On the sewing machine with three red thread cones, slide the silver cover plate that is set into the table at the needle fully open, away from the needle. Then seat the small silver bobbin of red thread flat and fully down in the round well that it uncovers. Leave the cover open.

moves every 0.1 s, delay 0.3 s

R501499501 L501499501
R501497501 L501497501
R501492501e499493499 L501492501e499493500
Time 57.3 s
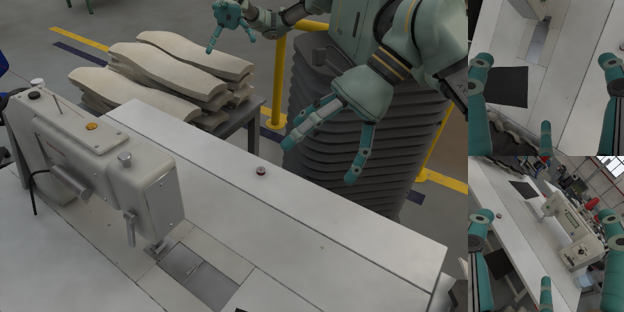C540 R490587494491516402403478505142t500418647i571541647m429541647e536618592 L530587360442581488487505599142t500582647i571459647m429459647e609584337

R501485501e499486499 L501484500e500485500
R501477501e499478499 L501476500e500477500
R501471501e498473500 L501470501e499471499
R501467501e497471500 L502467501e498469499
R501469501e498471499 L501469501e499470499
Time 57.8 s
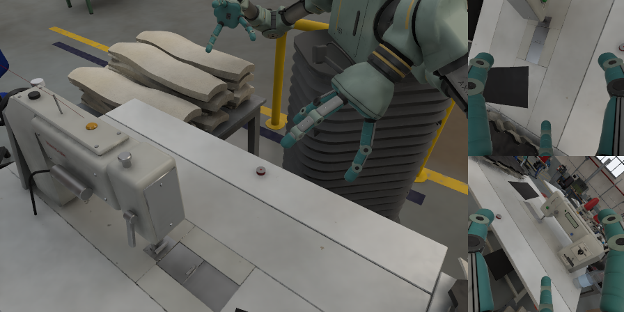C540 R490586494491516402403478505142t500418647i571541647m429541647e536616592 L530586360442581488487505599142t500582647i571459647m429459647e609582337

R501470500e499472499 L501469501e499470500
R501470500e499471499 L501469501e499470500
R501470500e499471499 L501469501e500470500
R501469501e499471500 L501469501e500470500
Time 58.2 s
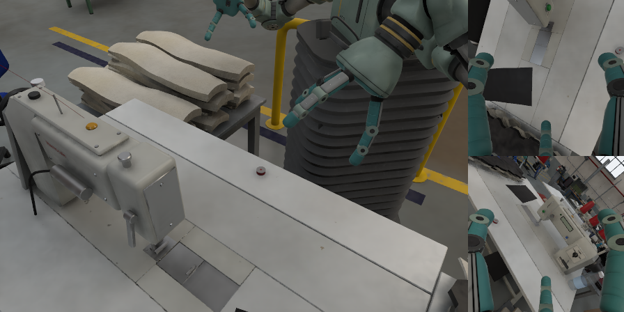C540 R490577494491516402403478505142t500418647i571541647m429541647e535607592 L530577360442581488486505599142t500582647i571459647m429459647e609573337

R501471501e500472500 L501471501e500471500
R501471501e500472500 L501471501e500472500
R501471501e500472500 L502471501e500472500
R501471501e500472499 L502471500e500472500
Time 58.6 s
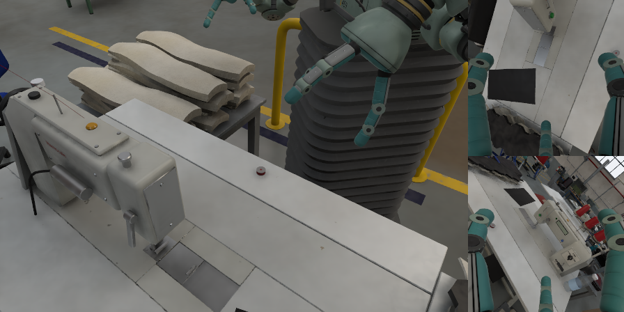C540 R490567494491516402403478505142t500418647i571541647m429541647e535597592 L530567360442581488486505599142t500582647i571459647m429459647e609563337

R501472501e501473499 L501472500e501473500
R501476501e503474499 L501476501e502475501
R501482501e503480499 L501482501e501481501
hold
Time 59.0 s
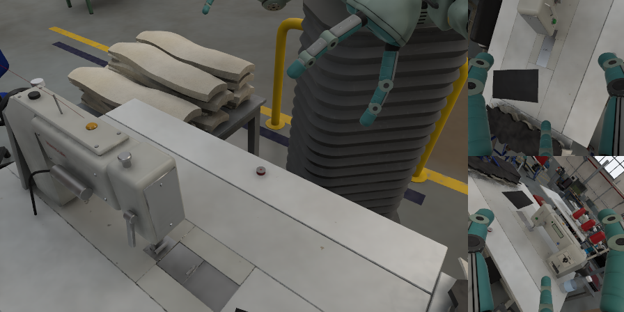C540 R490556494491516402403478505142t500418647i571541647m429541647e535588592 L530556360442581488486505599142t500582647i571459647m429459647e609554337

hold
hold
hold
hold
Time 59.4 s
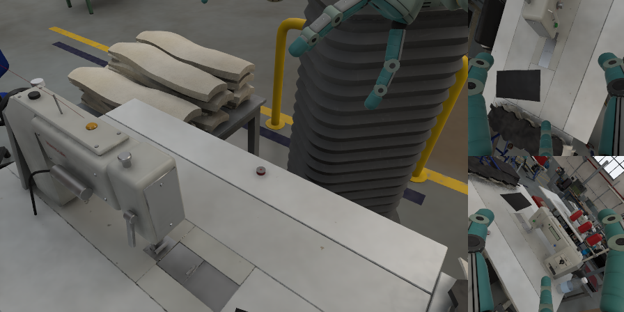C540 R490550494491516402403478505142t500418647i571541647m429541647e536580592 L530550360442581488486505599142t500582647i571459647m429459647e609547338

L500498501t500499500i499501500m501501500
L495499500502502497500t500491500i492505500m508505500
L487501498505505492500t500488500i490506500m510506500
L475505494510508486500t500489500i490506500m510506500
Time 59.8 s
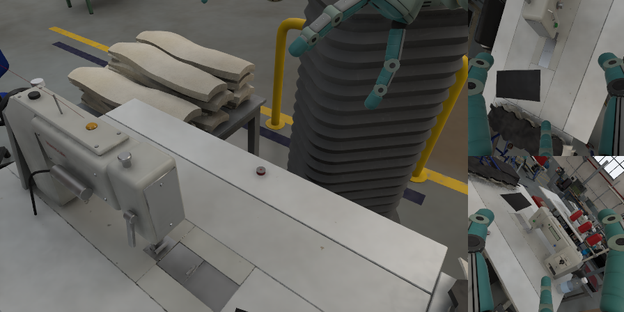C540 R490550494491516402403478505142t500418647i571541647m429541647e536580592 L530550360442581488486505599142t500582647i571459647m429459647e609547338

L465512490515510482500t500492500i491505500m509505500
L459526486520508482500t500494500i490505500m510505500
L458539485523505486500t500495500i490505500m510505500
L462551486525499493500t500495500i490505500m510505500
